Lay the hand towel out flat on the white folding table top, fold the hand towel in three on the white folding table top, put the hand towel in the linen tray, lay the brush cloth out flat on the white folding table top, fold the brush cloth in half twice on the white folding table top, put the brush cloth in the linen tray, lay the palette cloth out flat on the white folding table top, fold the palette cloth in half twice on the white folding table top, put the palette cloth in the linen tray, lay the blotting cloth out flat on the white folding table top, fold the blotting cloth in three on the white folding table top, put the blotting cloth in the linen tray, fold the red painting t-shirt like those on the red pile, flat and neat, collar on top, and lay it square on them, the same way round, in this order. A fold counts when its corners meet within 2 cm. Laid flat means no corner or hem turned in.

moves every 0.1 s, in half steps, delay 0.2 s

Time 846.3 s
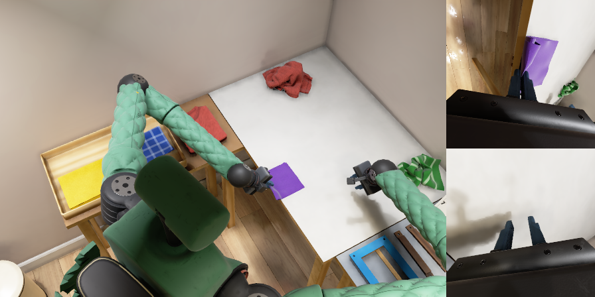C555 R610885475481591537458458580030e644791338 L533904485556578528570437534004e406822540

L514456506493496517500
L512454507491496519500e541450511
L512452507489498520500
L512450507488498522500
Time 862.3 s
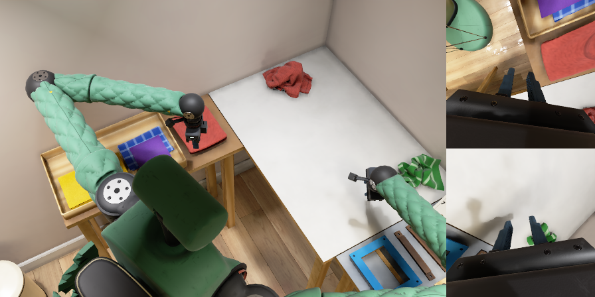C555 R618879465502592538505462592034e644784328 L466858505500600502513498599026e341791519

R515494487503524497500 L600494485508524491500
R513496488504524499500 L602496484508524493500e616484553
R513498488504524499496 L603496488507524494505
R515498487504524499500 L605496487507524494500
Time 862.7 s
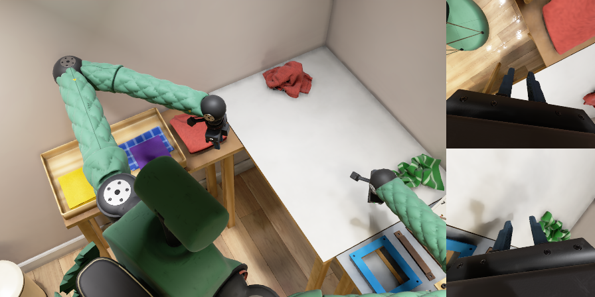C555 R622879462510592539521460589038e644785325 L487857502505600505531493595026e363788531

R517498487504524499500 L602498486508524491500e616490532
R517498487503526497500 L600496486508524491503
R515496487503524497500 L598496487506524492500
R512498486504524499500 L600498486506524492500
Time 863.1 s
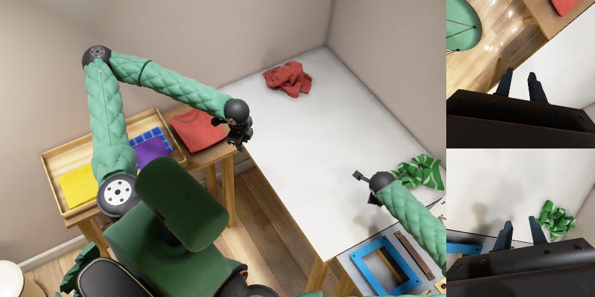C555 R626879460517591539536458583034e645786323 L509857500511599509547487587031e386785539

R513496488504524499500 L598496487508524491500e603498511
R511498488504524499500 L599498489508524493500
R512498490503524497500e500506515 L599502489508524493500
R512498492503524497504 L595508490506522492500e594508501
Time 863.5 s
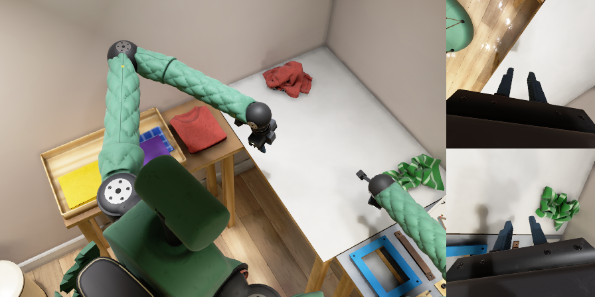C555 R629879458525589537549455574034e645787321 L530857497517598511560480577029e407783542

R511500495503520497500 L594516493508518491505
R511502495503516497500 L593520497509512489503
R509506495503514495497 L592530500511510488500
R510506497503512495500 L592534501511510488500
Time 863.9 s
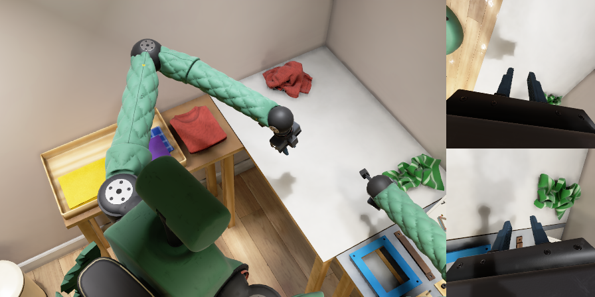C555 R632879456533588534560453564038e645787322 L552859496524596513571473566030e427783543

R508506498503512495500 L592534500511510488500e586526487
R510506497503514497500 L589534498509508489500
R508506498503514497500 L591534498511508488500
R508506500503514495500 L588534501511508488500
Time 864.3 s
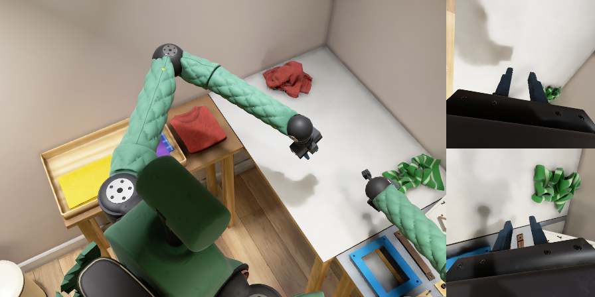C555 R635881455539586533565449557035e645790322 L572866495532593518573464558032e444788541

R508508500503512495500 L588536501511508488506
R508508498503512497504 L589538503509508489503e574536476
R508506498503514497500 L590536500509510489500
R508506498503514495500 L592538500511510488500
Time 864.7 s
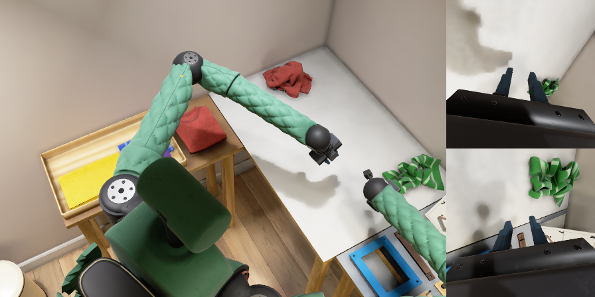C555 R637883455544584531569446549035e645792324 L592874495540589523573454550038e460794537

R508508498503514495500 L591540498511510488500
R508504498501512496500 L585532497509508489500
R504500499501508498500 L552518499506504492500e547524475
L517504501503502495504
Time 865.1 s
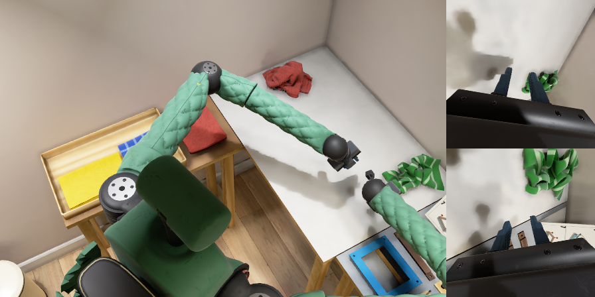C555 R640886455549583528572444541039e645794326 L612883495548584526573446541035e475801531

R496496499500500500503
hold
R498496501500500500496 L496498501500500500497
hold
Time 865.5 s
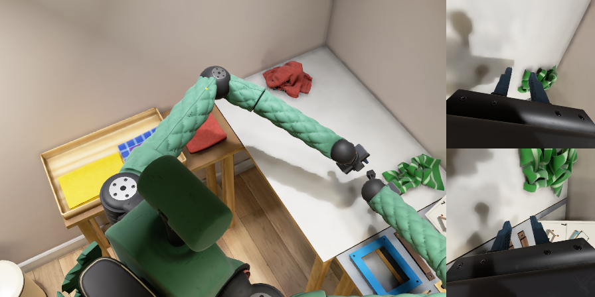C555 R641886455551582526573443538041e645794327 L619885494551582527572442538039e480803528

hold
R498496499499500498505
R496496499
R496496499500500500500
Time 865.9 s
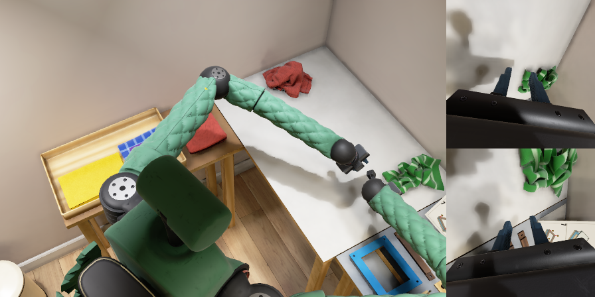C555 R641886455551582526573443538037e645794327 L619886494551582527572442538036e480803528

hold
hold
L494496502
hold
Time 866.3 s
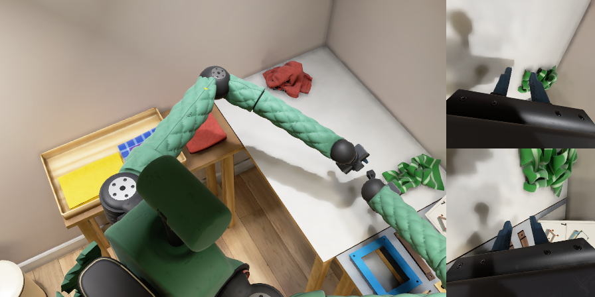C555 R641886455551582526573443538037e645794327 L619885494551582527572442538036e480803528

hold
hold
L507498508488502495500
L515498516476506490500
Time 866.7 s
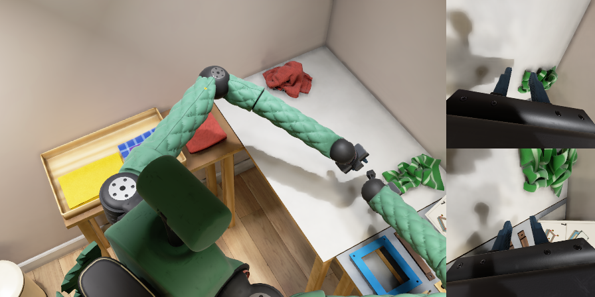C555 R641886455551582526573443538037e645794327 L619885495551582527572442538036e480803529

L519498521472510490500
L518496518472510490500
L518496518470510490500
L518498518470510490500
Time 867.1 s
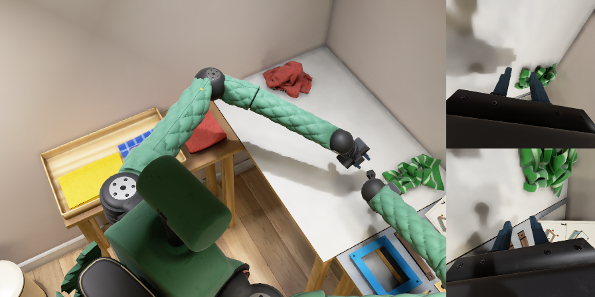C555 R641886455551582526573443538037e645794327 L623886498556582511571445543036e476806530

L519496515470510490500
L517502514470510492500
L516504512472510498500
L515508508472510504500
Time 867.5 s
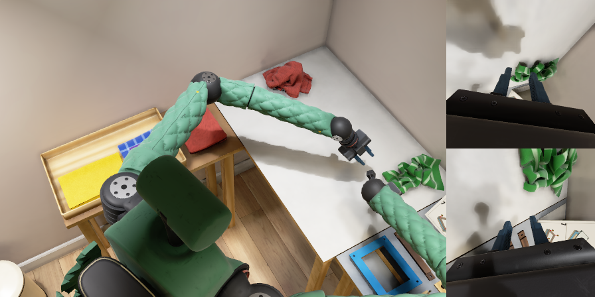C555 R641886455551582526573443538037e645794326 L627886502561578489571451550036e472812531

L516510504471510507500
L513512502471510507500
L513512502471512507500
L514510504471512507500
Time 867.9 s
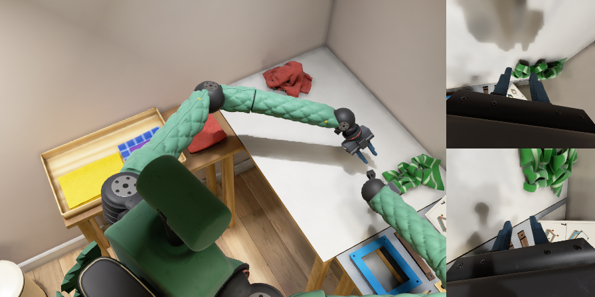C555 R641886455551582526573443538037e645794326 L631888504557576469576464554036e474821528

L515510502471510507500
L516510504471510507500
L515510502471510509500
L513510502471512509500
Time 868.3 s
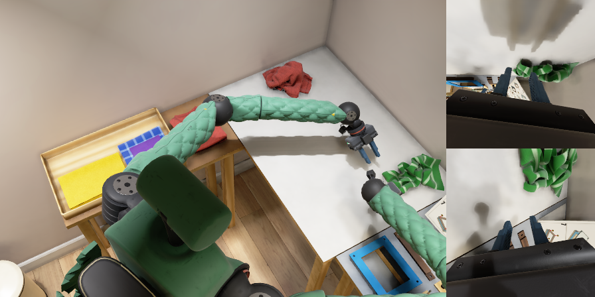C555 R641886455551582526573443538037e645794326 L635891505550569448582481553036e481832522

L514508504473512506500
L511510503475510506500
L504504501483506505500
hold
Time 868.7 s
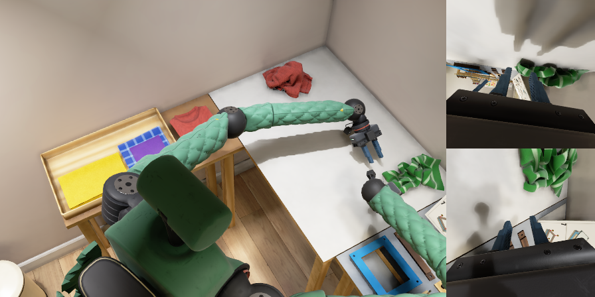C555 R641886455551582526573443538037e645794327 L638894506541559430588496548036e493838512

hold
hold
L501506489499498498503
L507518481498500499496
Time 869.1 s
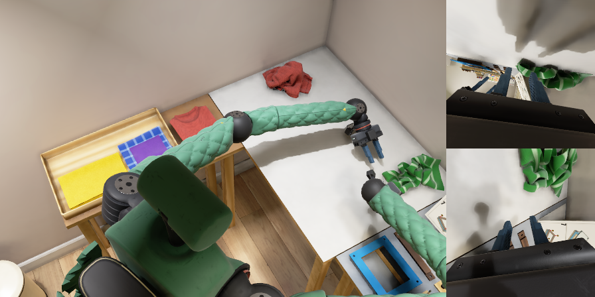C555 R641886455551582526573443538037e645794327 L639895506538556427588500547036e498839508

L507524475498500499500
L505520475498500499491
L502520480
L502514480498500499500
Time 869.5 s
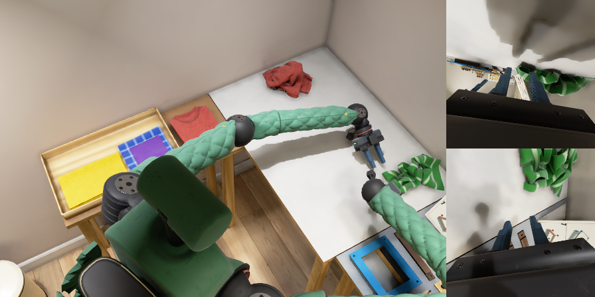C555 R641886455551582526573443538037e645794326 L641900502539555426588500547030e500841505

R496496501 L502510480
L504506480
L505502482
L504500484
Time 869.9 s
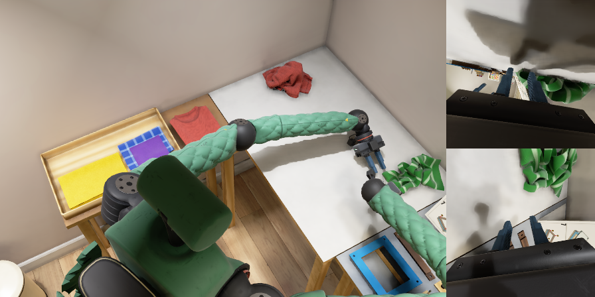C555 R641886455551582526573443538037e645794327 L642903498539553425588501547030e501844503

L504496484
L506496484
L506496484
L505496482
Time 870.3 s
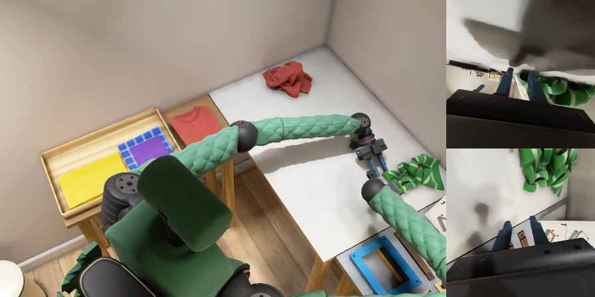C555 R641886455551582526573443538037e645794327 L644904495539553425588501547030e503845501

L503494482
L504494484
hold
hold
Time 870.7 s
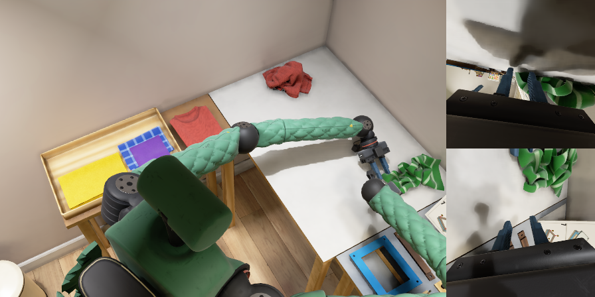C555 R641886455551582526573443538037e645794327 L646904491539553425588501547030e504845500

hold
L496496499
L496496499499500498495
L495496497
L495496497502500499490
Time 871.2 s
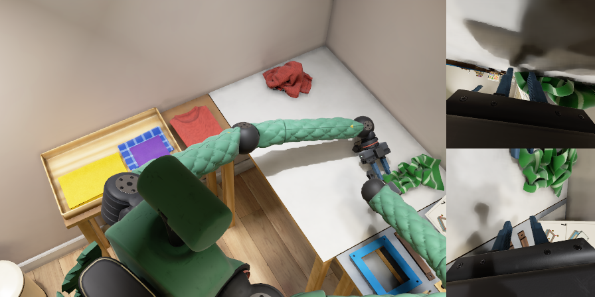C555 R641886455551582526573443538037e645794327 L646904491539553425588501547030e504845500

L494494495
L494494495500500500495
L494496495
L494496495500500500495
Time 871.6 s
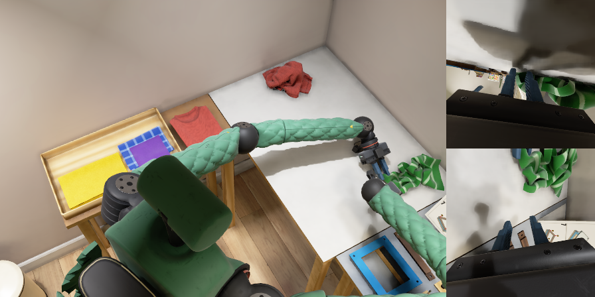C555 R641886455551582526573443538037e645794327 L646904490540553425588500547020e503845500

L494494495
L494494495500500500497
L494496495
L494496495500500500495
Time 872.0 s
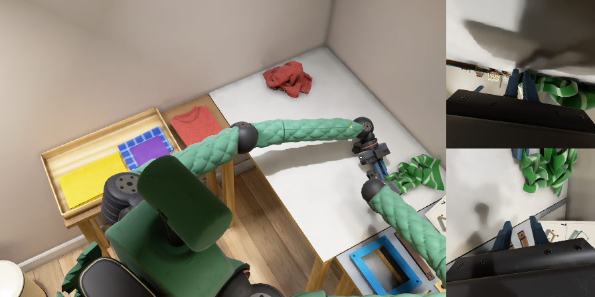C555 R641886455551582526573443538037e645794327 L645904490539553425588500547010e503846501

hold
L495494497
hold
hold
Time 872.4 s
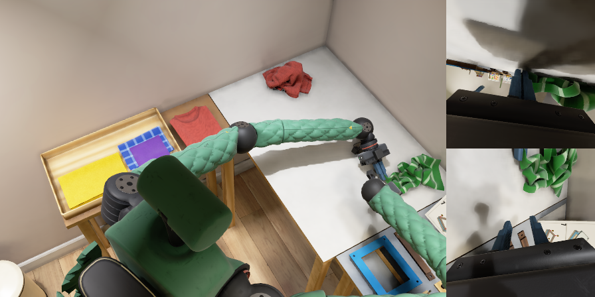C555 R641886455551582526573443538037e645794327 L645904489539553425588501547002e502846501

hold
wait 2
R479478492509496502500 L494480502502500499500
R459458483518494505500 L491464505504500501500
R449448478523494506500 L488454508507500502500
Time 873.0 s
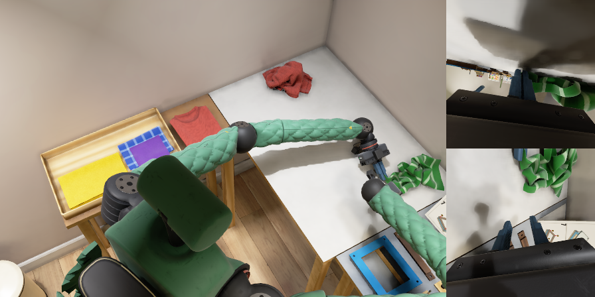C555 R640886455551582527573443538037e645794327 L645904489539553425588501547002e502846501

R450450480521494506500 L488454508507500504500
R449454484521492506500 L489452512507500504500e513466509
R452456492521492508500e497500461 L488450516507500504500
R451460498522492512500 L486446517510500505500
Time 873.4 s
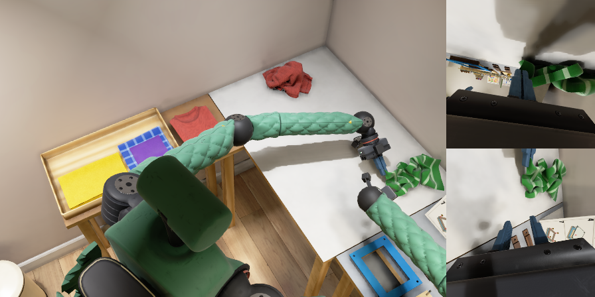C555 R630876450546579542574440532037e644794315 L643895490538558428588500547002e499841506

R449460505524490516505 L484440517512500507500
R442462507526488517500 L482434518515500508500
R441460512526488517500 L481432514515500508500
R443462513524488518500 L481434514514500506500
